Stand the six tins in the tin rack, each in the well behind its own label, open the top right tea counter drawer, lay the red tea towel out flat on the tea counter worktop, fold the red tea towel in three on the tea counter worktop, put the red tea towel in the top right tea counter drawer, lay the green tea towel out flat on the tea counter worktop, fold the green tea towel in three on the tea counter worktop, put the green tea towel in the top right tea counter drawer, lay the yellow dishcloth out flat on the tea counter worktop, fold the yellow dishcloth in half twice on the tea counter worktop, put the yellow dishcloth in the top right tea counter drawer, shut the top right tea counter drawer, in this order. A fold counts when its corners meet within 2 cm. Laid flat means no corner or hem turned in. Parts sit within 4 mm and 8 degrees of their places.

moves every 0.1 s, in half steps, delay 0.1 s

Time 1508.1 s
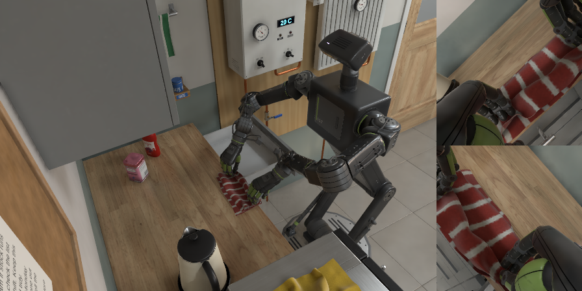C539 R491770533501600501430502429000t516544622i520559626m504557625r487551621l472553609e519735624 L515771495476597493593525526036t515479625i521428626m504427625r488427621l473426609e572694441

L505506503494496520500
L505506503493496522500
L505506503493496522500
L503506502494496520500e489526514
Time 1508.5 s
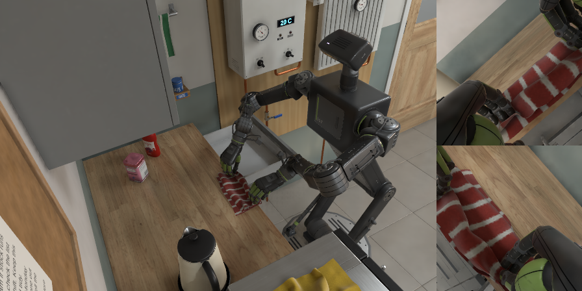C539 R491770533501600501430502429000t516544622i520559626m504557625r487551621l472553609e519735624 L515772496462592488588540527036t515479625i520428625m503428625r488427621l473426609e570700443

L503506502494498520500m501501501e493530512
L503506502493498522500i501500500e502548504
L504504500495498516500m501501500
hold
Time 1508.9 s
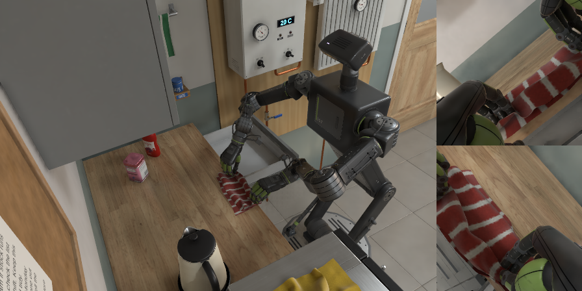C539 R491770533501600501430502429000t516544622i520559626m504557625r487551621l472553609e519735624 L515773496450585484581553527036t515479625i521428626m504427626r488427621l473426609e569708444

hold
hold
L498498499t500497500i500503500m500504500r500502500l500501500
L495496497498498499500t501495499m500502499r500507500l500506500
L493494496t501486497i499507499m500504499
